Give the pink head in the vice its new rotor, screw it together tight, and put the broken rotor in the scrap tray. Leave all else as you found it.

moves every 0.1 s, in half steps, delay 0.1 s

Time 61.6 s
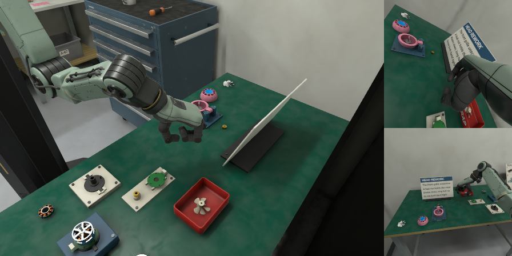C541 R493620376503600499597497525008t522537629i524576631m508552589r487548579e399590411

R534502595500502500500
R541502591502502499500
R544500590502502499500
R544498590502504499500
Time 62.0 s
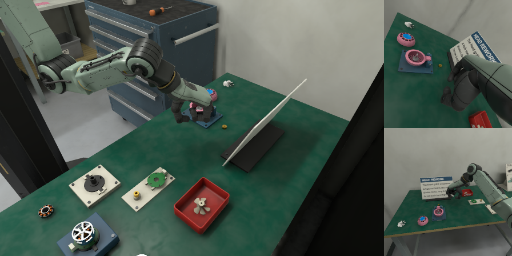C541 R500620397502600499597498523008t522537629i524576631m508552589r487548579e399592419

R544496592
R542498593500502500500
R540500594500502500500
R542500593501502497500
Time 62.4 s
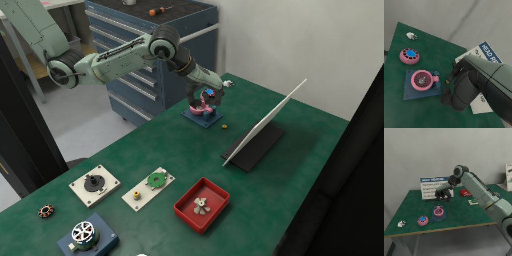C541 R510620418501600499598499521008t522537629i524576631m508552589r487548579e403591426

R543500591501504497500
R544500590
R543500591502502499500
R543498591502504499500
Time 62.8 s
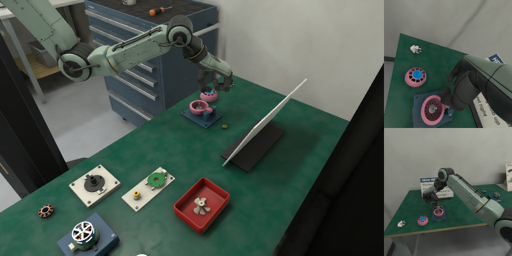C541 R520620439502600499598498519008t522537629i524576631m508552589r487548579e409589433

R543500591
R544498592499502498500
R544498592499502498500
R543500591501502497500
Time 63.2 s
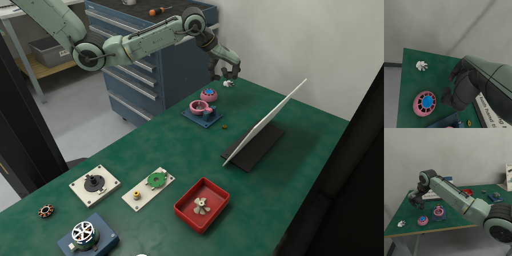C541 R529620459502600499599499517008t522537629i524576631m508552589r487548579e418584441

R543506586501504497500
R538514577
R530526561
R520536543502502499500
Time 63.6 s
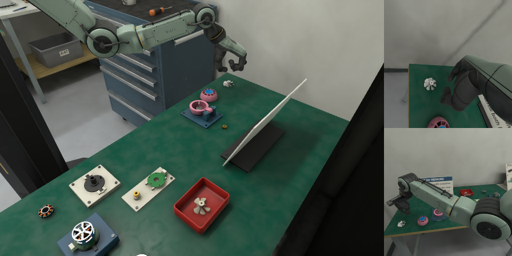C541 R538623478502600499599498515008t522537629i524576631m508552589r487548579e426577450

R509540522
R503538505
R499532498
R498522496
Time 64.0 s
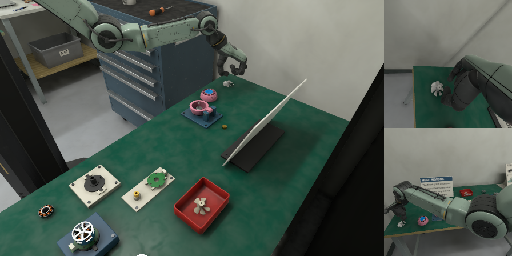C541 R540631482502600500599498514008t522537629i524576631m508552589r487548579e429574453

hold
R501504497
R502500499
hold
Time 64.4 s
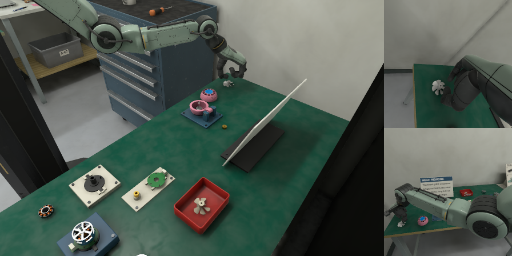C541 R540633482502600500599498514008t522537629i524576631m508552589r487548579e429575453

Rt500498500i500502500
R499504503t500497500
R498508505
R498508505
R498508505
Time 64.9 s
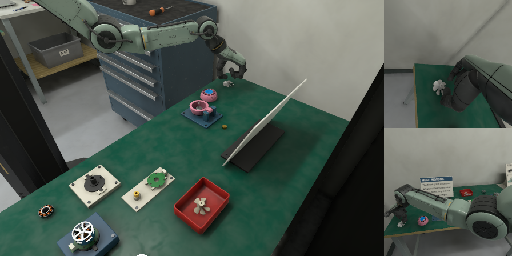C541 R540634483502600500599498514011t522535629i524578631m508552589r487548579e429575453

R498510505
R500510504
R500508504
R498508505
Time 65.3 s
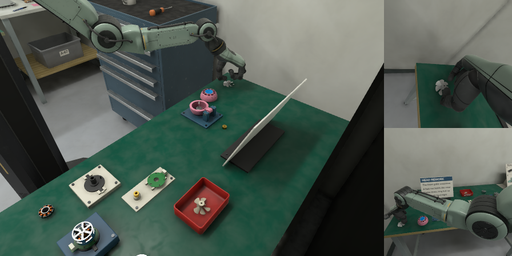C541 R540636484502600500599498514011t522534629i524578631m508552589r487548579e429574454

R498510505
R499510503
R501510502
R500510500
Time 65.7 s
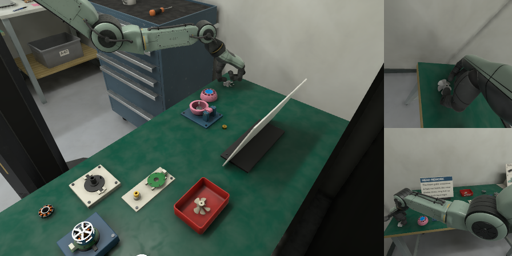C541 R540638485502600500599498514011t522534629i524578631m508552589r487548579e429574454

R500510500
R500510500
R500508500
R500508500
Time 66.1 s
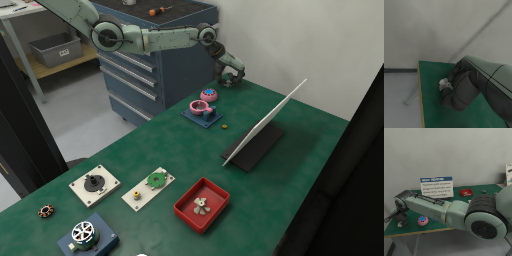C541 R540641485502600500599498514011t522534629i524578631m508552589r487548579e429574455

R500500500i499501500
hold
R500500500
hold
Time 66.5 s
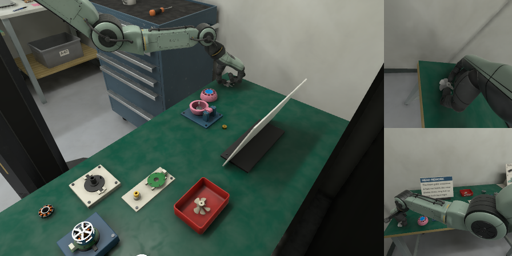C541 R540641485502600500599498514012t522534629i523578630m508552589r487548579e429574455

hold
hold
Rt500502500i500499500
Rt500505500i501495500
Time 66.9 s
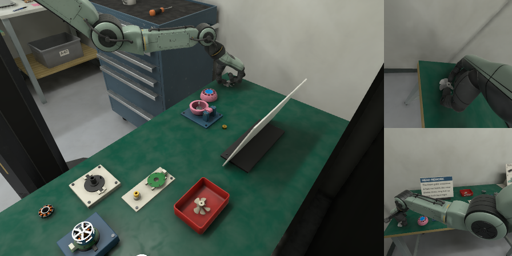C541 R540641485502600500599498514012t522534629i523579630m508552589r487548579e429574455

hold
Ri501495500
Ri500495500
Rt500501500
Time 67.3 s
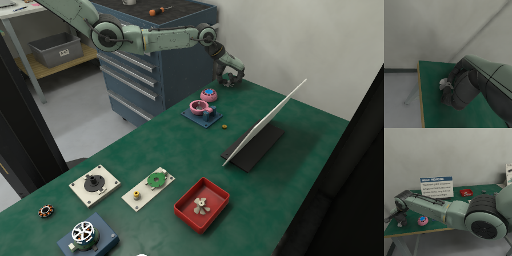C541 R540641485502600500599498514004t523539629i524573630m508552589r487548579e429574455

Rt500502500i501495500
Rt500499500i500499500
Rt500501498i500498498m500500499r500500499
Rt500504497i500497497m500500496r500500496
